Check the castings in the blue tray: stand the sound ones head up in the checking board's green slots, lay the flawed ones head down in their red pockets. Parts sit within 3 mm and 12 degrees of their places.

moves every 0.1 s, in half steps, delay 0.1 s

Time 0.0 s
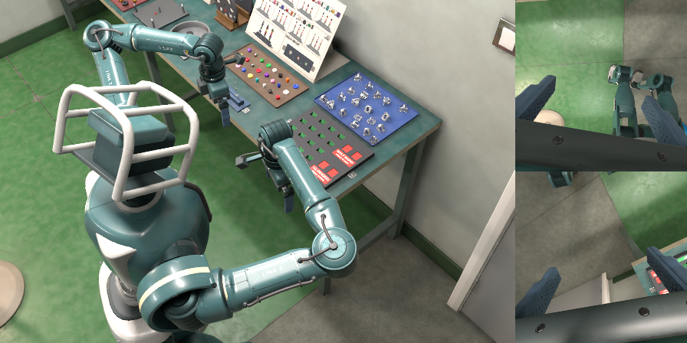C551 R496768447500600500465500594110e522725378 L456759515501600500536500407110e384710537

hold
R500504500 L500504500
R500516500e500516500 L500516500e500516500
R500532500e500532500 L500532500e500532500
R500544500e500544500 L500544500e500544500
R500552500e500548500 L500552500e500548503
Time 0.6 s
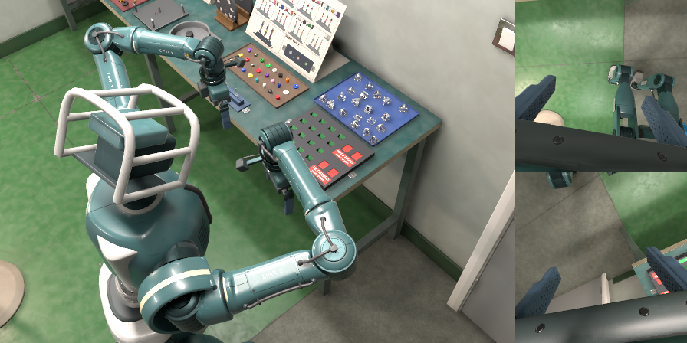C551 R496771447500600500465500594110e522729378 L456763515501600500536500407110e384713537

R500552500e501548499 L500554500e500548503
R500546500e500544500 L500546500e500544500
R500544500e500544500 L500542500e500544500
R500542500e500542500 L500540500e500542500
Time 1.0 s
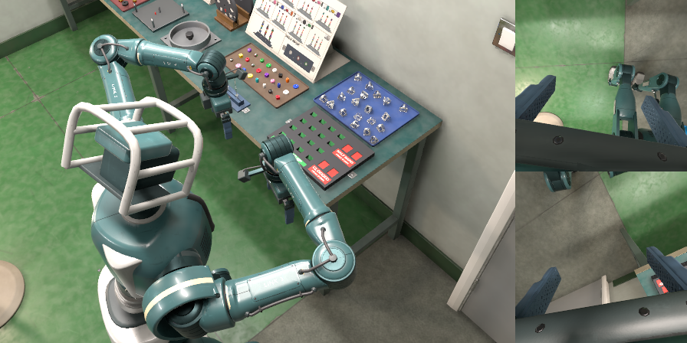C551 R496782447500600500465500594110e522738378 L456773515501600500536499407110e384723537

R500538500e500540500 L500540500e500540500
R500538500e500540500 L500540500e500540500
R500540500e500540500 L500540500e500540500
R500538500e500540500 L500538500e500540500
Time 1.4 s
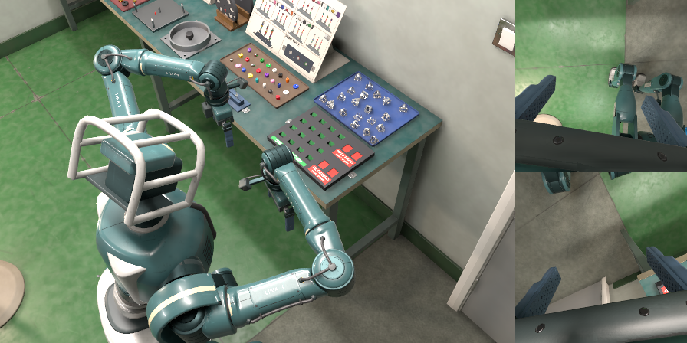C551 R496790447500600500465500594110e522747378 L456782515501600500536500407110e384732537

R500528500e499534501 L500528500e500534497
R500514500e499520501 L500514500e499520496
hold
hold
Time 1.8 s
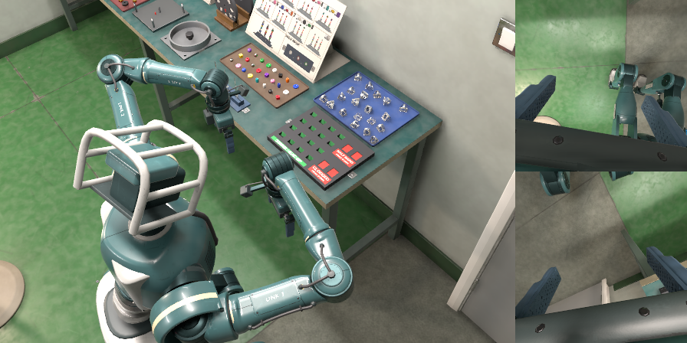C551 R496796447500600500465500594110e522754378 L456788515501600500536500407110e384738537

hold
hold
hold
hold
L499500501499498499500
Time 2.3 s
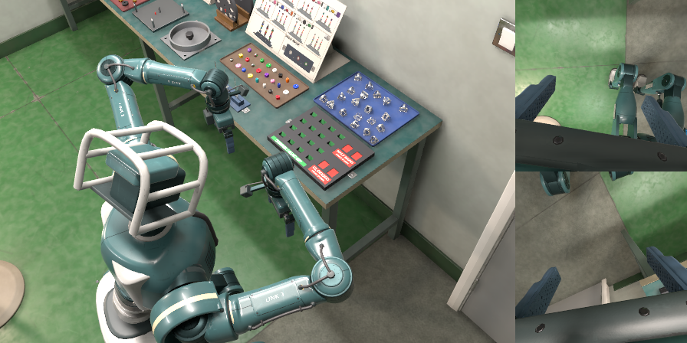C551 R496796447500600500465500594110e522754378 L456788515501600500536500407110e384738537

L498500504497496497500
L498500507495494497500e487516503
L498502510493492495500
L498502510492490494500e483528505
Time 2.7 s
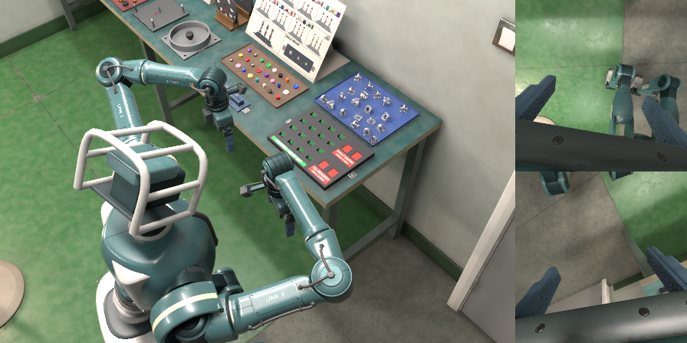C551 R496796447500600501465499594110e522754378 L456788516504600497540495408110e382742538

L498504510489490494500e481534506
L499504508488490492500e484540506
L502506506486492491500
L507508502485492492500
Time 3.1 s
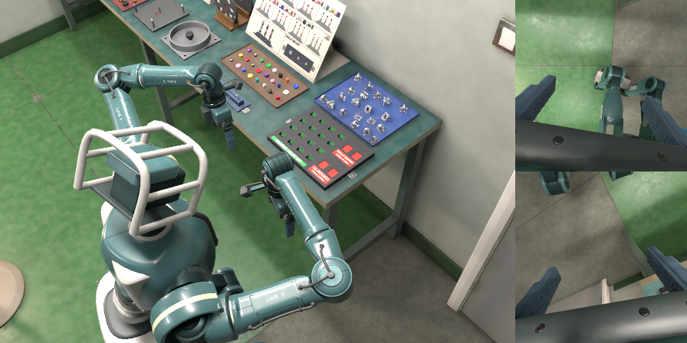C551 R496796447500600501465499594110e522754378 L456789518509599489545486412110e379748539

L511508498485494492500
L516508494485498492500e508552512
L521508487482500492500e516556515
L525508483483502493500e528554513
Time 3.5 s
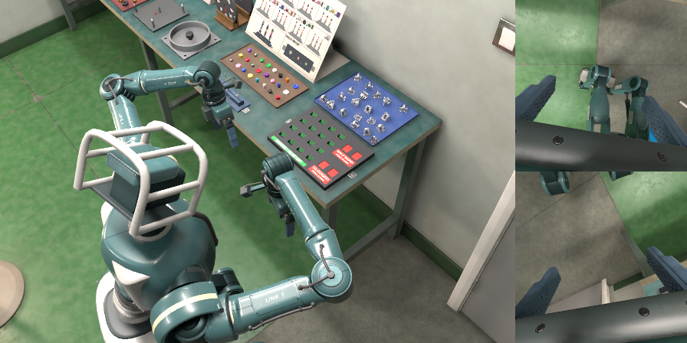C551 R496796447500600501465499594110e522754378 L458790517516596478546473416110e379760541

L530504479486506494500e536550513
Re499498499 L533502474489508496500e544544514
L534500472492510497500e552532513
L537496467495512497500e557524513
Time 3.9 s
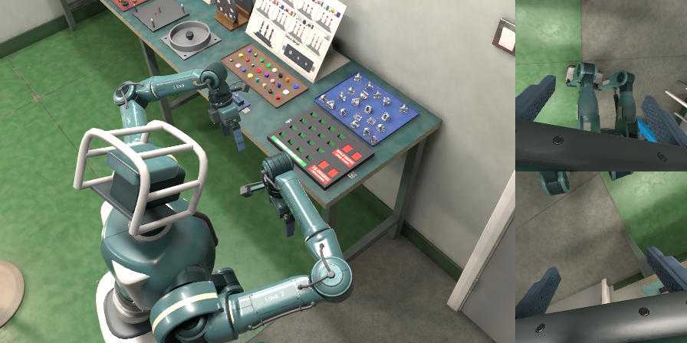C551 R496796447500600500465500594110e522754378 L464791513518593468542463417110e386770544

R500500500 L537494467496514498500e560516511
L532492469499512499500e552508507
L530490471501512499500e551502506
L527488470503512500500e549492504
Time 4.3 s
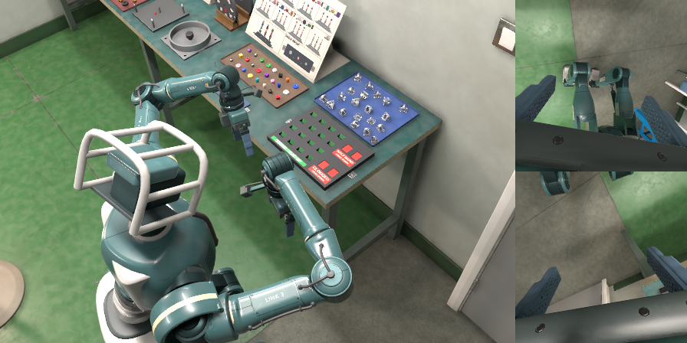C551 R496796447500600500465500594110e522754378 L471790506517592464534461414110e398774546

L523488474504512499500e547492501
L520490477506510500500e541490501
L517492483506508500500e533488501
L512492487506506500500e524486500
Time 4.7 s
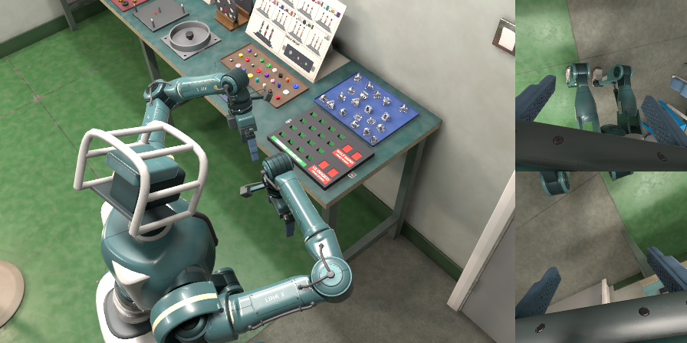C551 R496796447500600500465500594110e522754378 L476787501513593466527464411110e408772547

L508494491503504500500e516490500
L506496495
L503500497
hold
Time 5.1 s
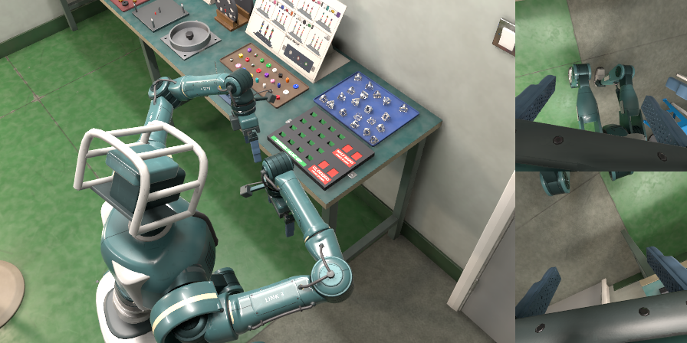C551 R496796447500600500465500594110e522754378 L478786500512594468525466409110e412770547

hold
hold
R523488490500496500500
R549476480500490500500
R578466471500482500500
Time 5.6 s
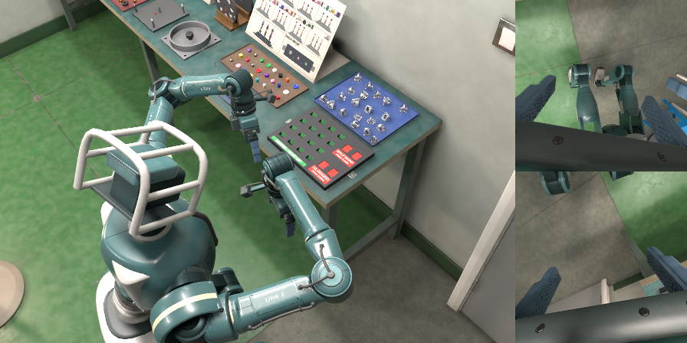C551 R497796447500600500464500593110e522753377 L478787499512594468525465410110e412770547

R594460465499476499500e500474449
R602456461499474499500e496464450
R597456462500476500500e493462456
R581466468500480500500e493472468
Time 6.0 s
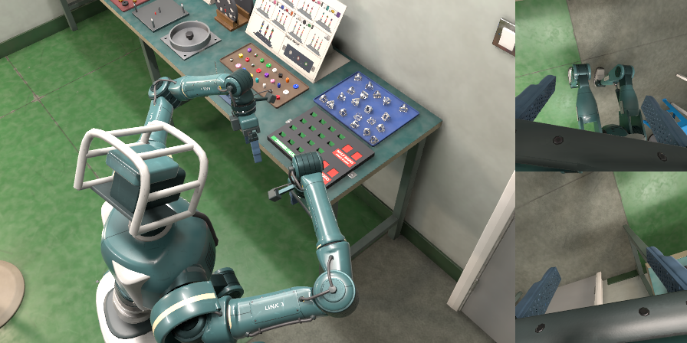C551 R516788440500600500450500586110e523749367 L478786499512594468525465409110e412770547

R555476478499488499500
R528488489499494499500
hold
hold
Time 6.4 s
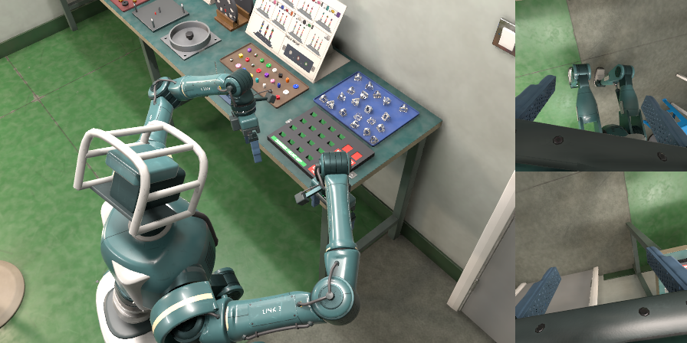C551 R528782435500600500441500581110e522746363 L478787499512594468525465409110e412770547

hold
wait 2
B502502501
B506506503
B511510505
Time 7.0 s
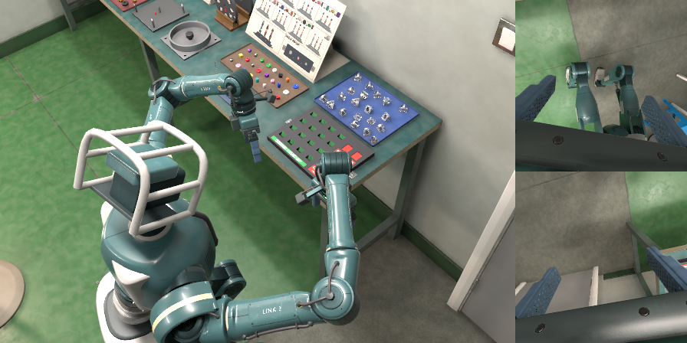C551 R528782435500600500441500581110e522746363 L478786500512594468525466409110e412770547

B516514507
B521518509
B524522511
B528525513
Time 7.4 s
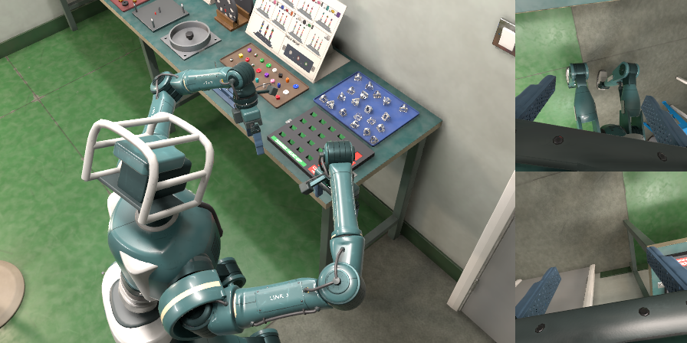C551 R531782444500600500439500580110e527746372 L480786508513594468527466410110e413770554

B531528514
B534531516
B537534517
R500500500 B540536518
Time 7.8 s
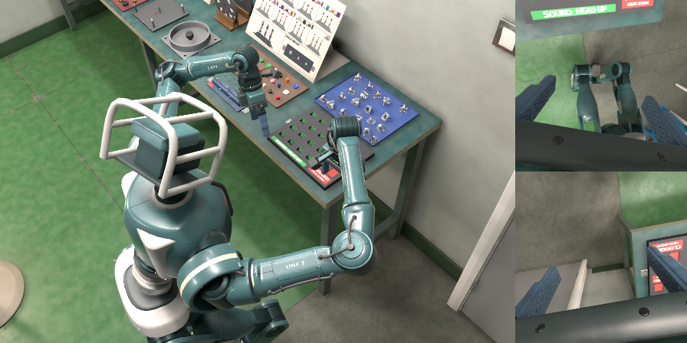C551 R538782465500600500436500577110e536746392 L483786526514594469530466411110e415770569

B541538519
B542539520
B543540520
B544541520
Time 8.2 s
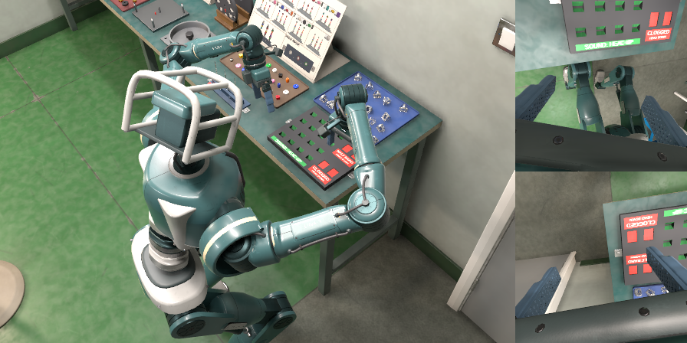C551 R545782492500600500432500573110e547746420 L487786551516594469535466413110e416770590

B545541521
B544540521
B543539520
B541537518
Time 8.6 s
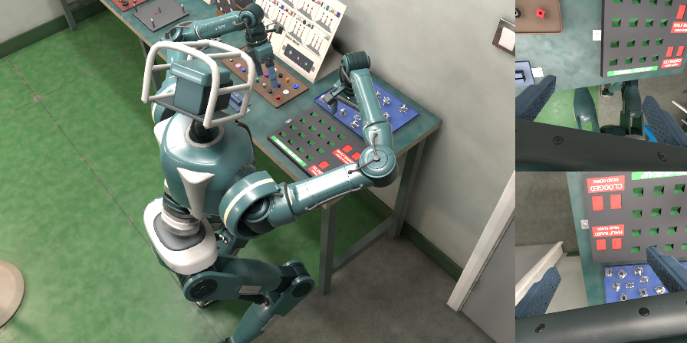C551 R551782523500600500428500569110e557746451 L489787578518594470540465415110e416770613

B539536518
B536534517
B534531516
B531528514
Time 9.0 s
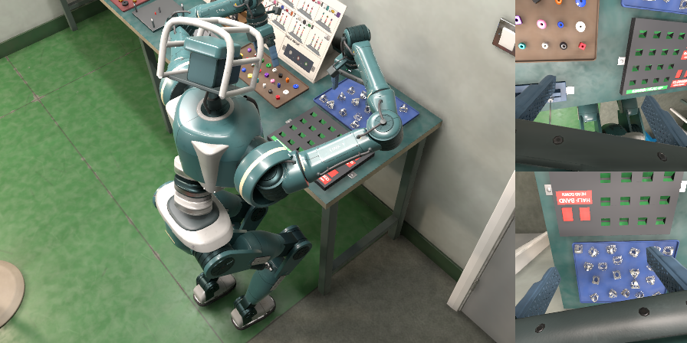C551 R554782550500600500424500565110e564746479 L490787602519594471545465418110e415770633

B527524513
B523521511
L499498498 B519517509
B515514506
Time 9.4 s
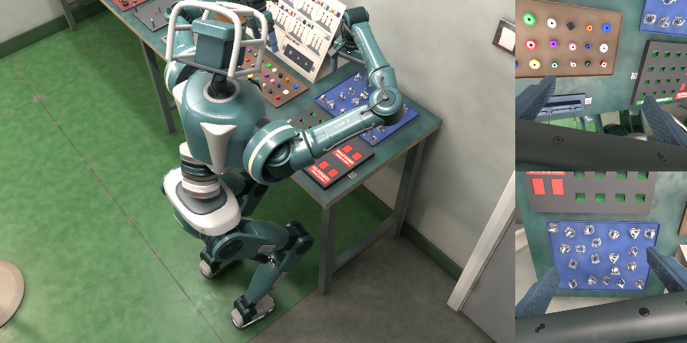C551 R556782570500600500422500562110e569746498 L490787619521594472548465419110e414770647

B511509504
B506505503
hold
hold
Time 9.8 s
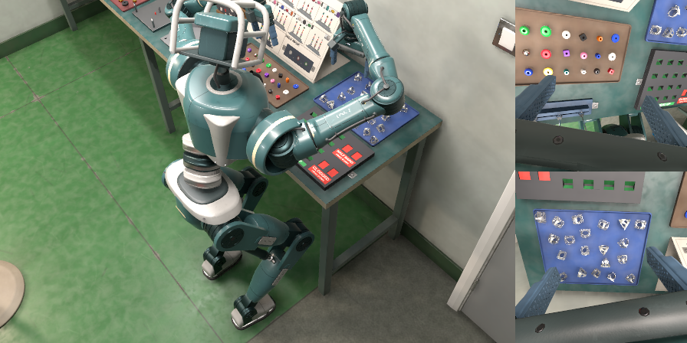C551 R557782578500600500421500561110e570746507 L490787626521594472549465420110e414770653

hold
hold
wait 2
E493503
E471511
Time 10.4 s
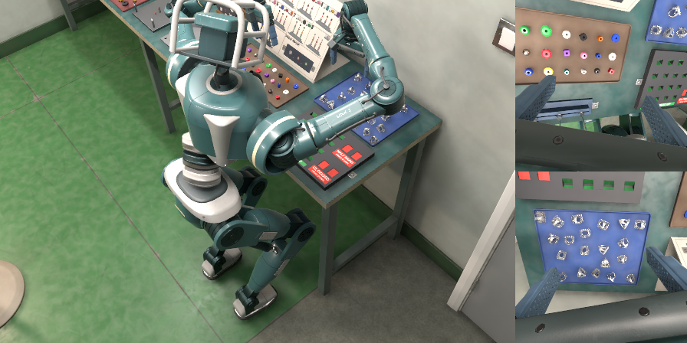C551 R556782577500600500421500561110e570746506 L490786626521594472549465420110e413770652

E439523
E407535
E387543
E386543
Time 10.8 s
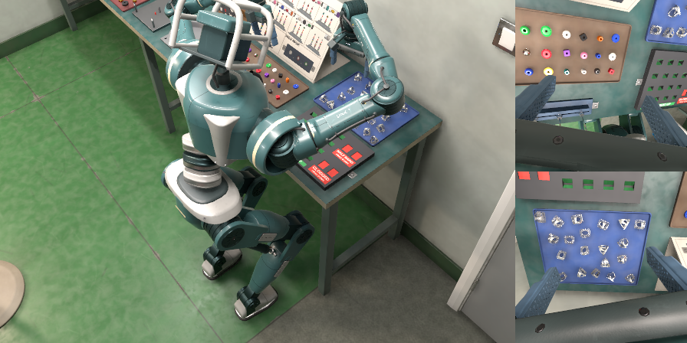C551 R556782577500600500421500561110e570746507 L490786626521594472549465420110e413770652

E404536
E437524
hold
hold
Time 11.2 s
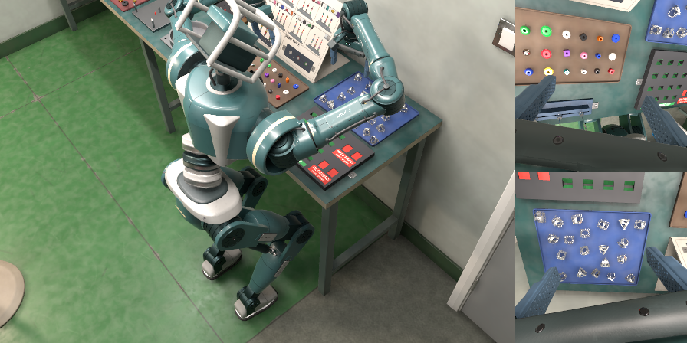C551 R556782577500600500421500561110e570746507 L490786626521594472549465420110e413770652

hold
hold
hold
hold
R504522496502522501460
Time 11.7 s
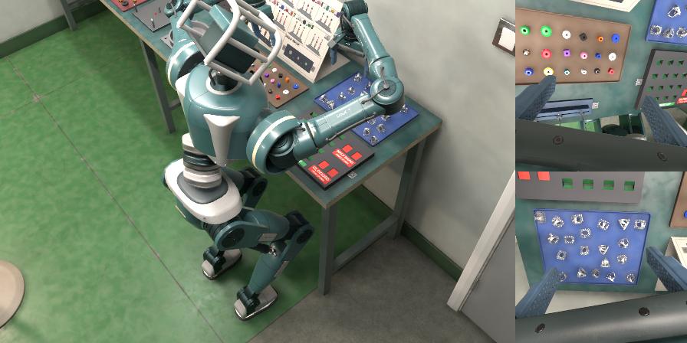C551 R556782577500600500421500561110e570746507 L490786626521594472549465420110e413770652

R511546492504546504460
R517566488505570507460
R519572489506586510460
R517576488505594513460
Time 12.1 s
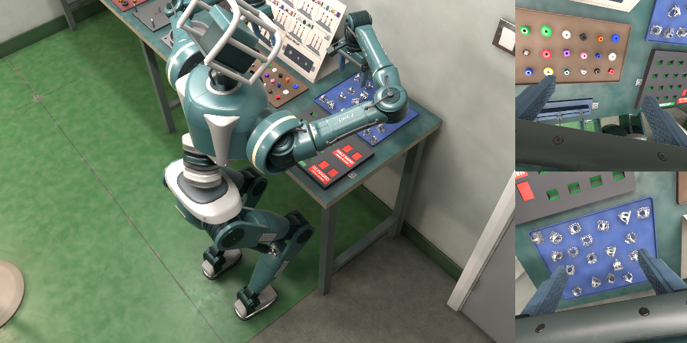C551 R559792576497600503449496586085e573750503 L490786626521594472549465420110e413770652

R518576487504596515460e512532466
R518574487502594514460
R517572488499594515467
R514572489498592517500
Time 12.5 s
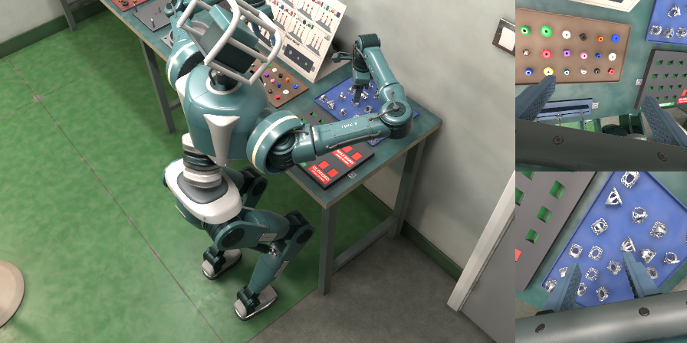C551 R563808573491599509516492598049e575757495 L490786626521594472549465420110e413770652

R511568492498586517500
R507556495497568514500
R504542496497548510500
R503522499500526504500
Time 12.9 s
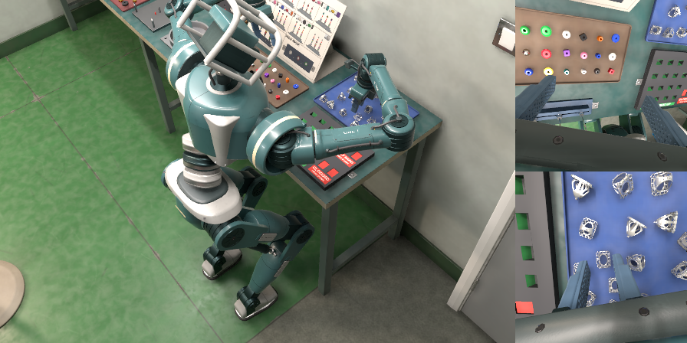C551 R565821572486598514566499575029e577764490 L490786626521594472549465420110e413770652

R500508500
hold
hold
R503514499
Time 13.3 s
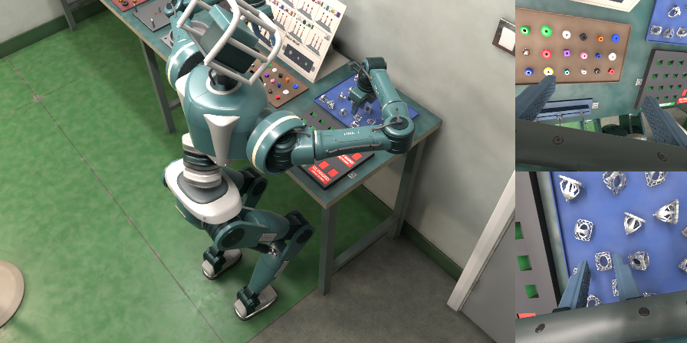C551 R565823572486598515572500570029e577766489 L490786626521594472549465420110e413770652

R504528497499500502500e500504500
R503534499e500508504
R500528500
R498518499
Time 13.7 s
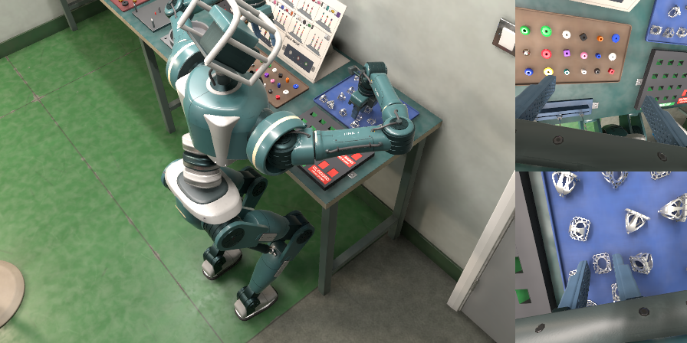C551 R566828572485598515572501570029e577767490 L490786626521594472549466420110e414770652

R500508500500500500486
hold
R500502500
hold
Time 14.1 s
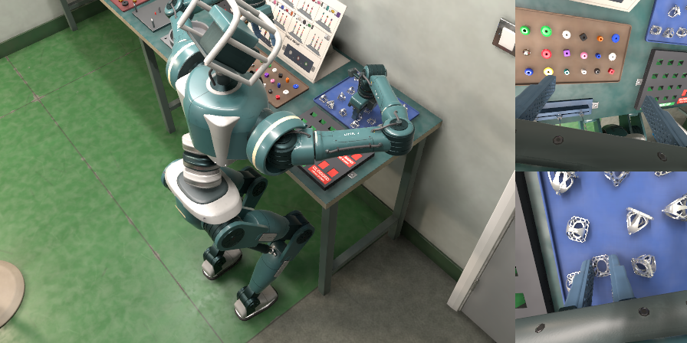C551 R566830572485598515572501570020e577768490 L490786626521594472549465420110e414770653

R500500500
R500490500
R500478500
R499462497501492498500
R498454490499482497500
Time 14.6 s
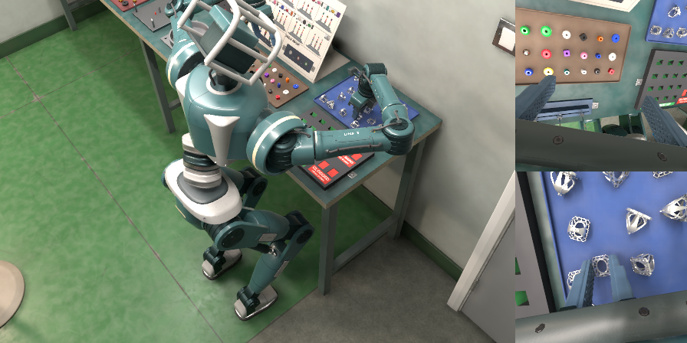C551 R566828572485598515572501570020e577767490 L490786626521594472549465420110e414770653

R494450459497456496500
R489454428496430494500
R485464401497414496500
R483476391496412498500
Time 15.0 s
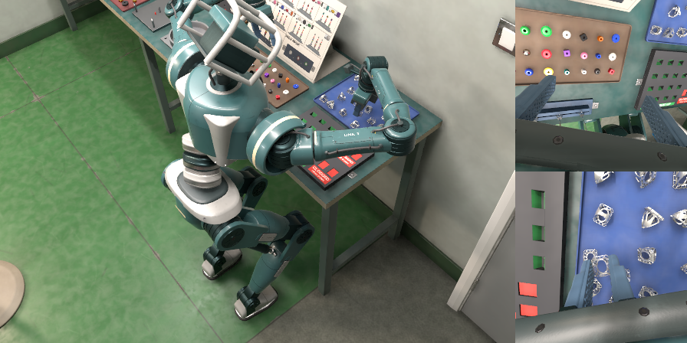C551 R564818564485598509548499588020e577763484 L490786626521594472549465420110e414770652

R481486386496412500500e489498419
R481494386496412503500e485500419
R482506393496414504500e482502428
R484516407496420507500
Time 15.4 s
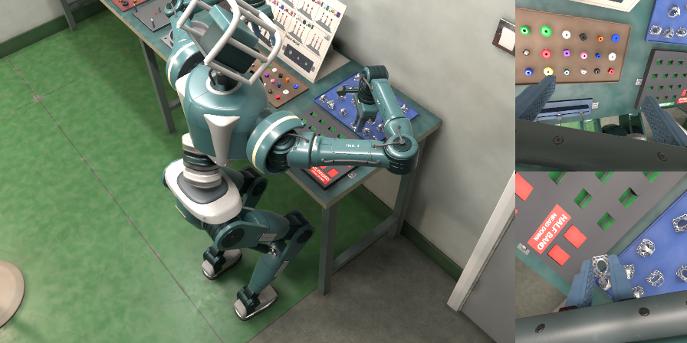C551 R560815540484599498486500599020e574763467 L490786626521594472549465420110e413770652

R488524434496436507500
R495524462497454505500
R497518483498474504500
hold
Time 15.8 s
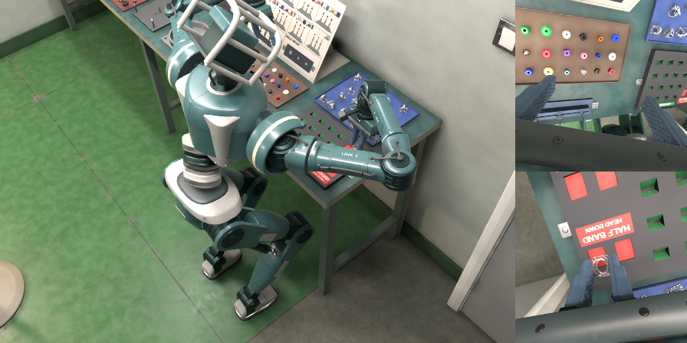C551 R558819526484598488442500582020e572765458 L490786626521594472549465420110e414770653

hold
hold
R501504498500502500500
R504510497
R502520496500502500500
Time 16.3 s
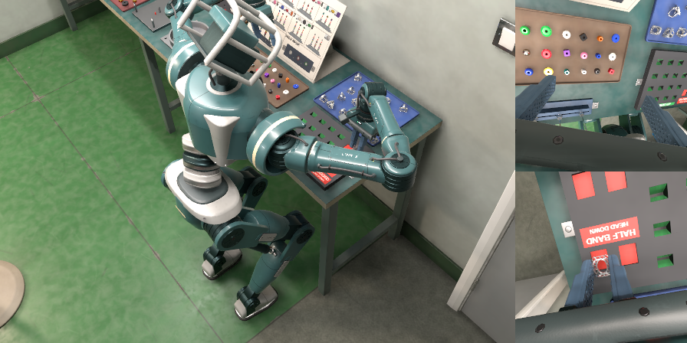C551 R558820525483598487439500579020e572766458 L490786626521594472549465420110e414770653

R502528496
R501530498
R500526500
R500518500
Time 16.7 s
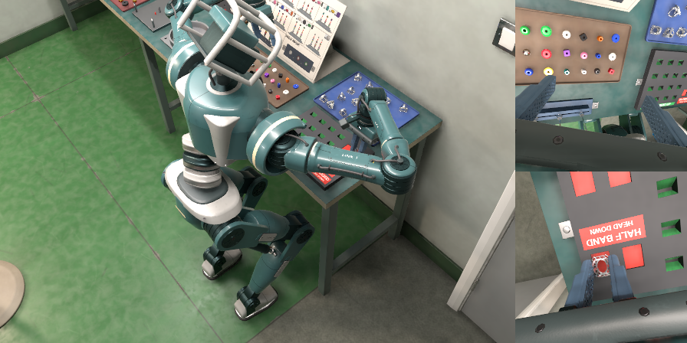C551 R558825524483598487440500580020e571768457 L490786626521594472549465420110e414770653

R500508500503500499514
R500502500500500500510
R500502500500500500500
hold
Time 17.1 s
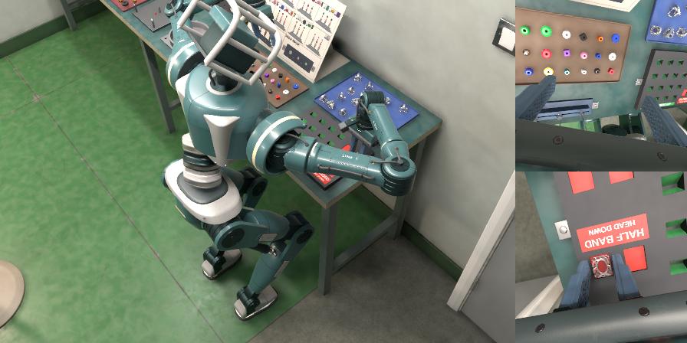C551 R558828524483598488440500580031e571768457 L490786626521594472549465420110e414770653

R500498500
R500490500
R500478500500502500500
R503462504501510498500
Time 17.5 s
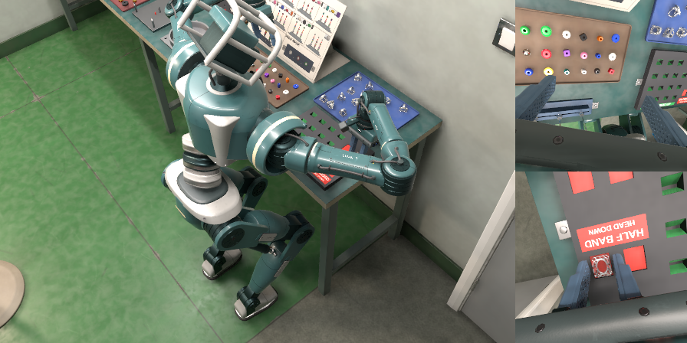C551 R558827524483598488440500580030e571768457 L490786626521594472549465420110e414770653

R505454513499522497500
R518456540500550496500
R532464570502574492500e514480543
R542478590502588492500e518482558
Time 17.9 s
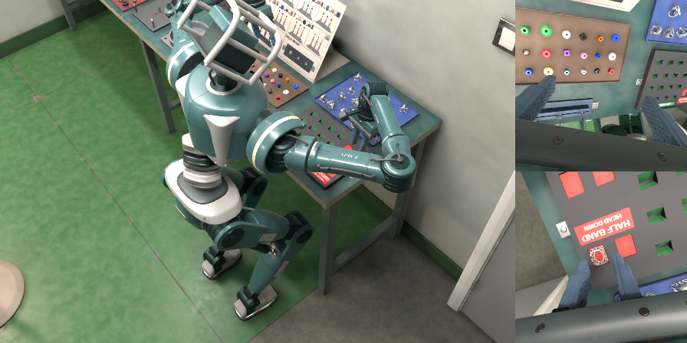C551 R560819528483598491456501590030e572766459 L490786626521594472549466420110e414770652

R545490598503590495500e517486564
R547504604503590499500e515494572
R548510602504590500500e512496571
R542520595504588502500
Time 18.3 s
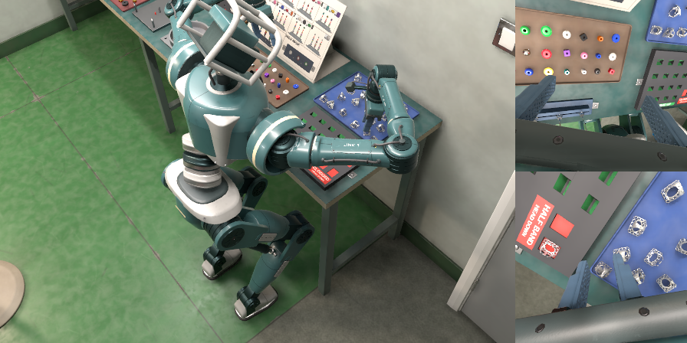C551 R569816548484599503518500598030e575763472 L490787626521594472549466420110e413770652

R538528581504582504500
R527532558504566504500
R517532533503546504500
R507520513502526501500
